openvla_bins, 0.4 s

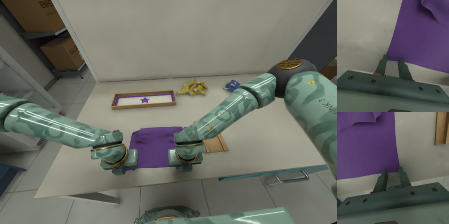R 57 219 467, 0 66 75, 100 -7 6, 31. L -162 226 460, 0 66 75, 99 -8 7, 30. Base. Head -6 49. Camera 1310, 0 -66 -75

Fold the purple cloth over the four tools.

128 129 129 128 128 128 71 128 129 129 128 128 128 70 128 128 128 128 128
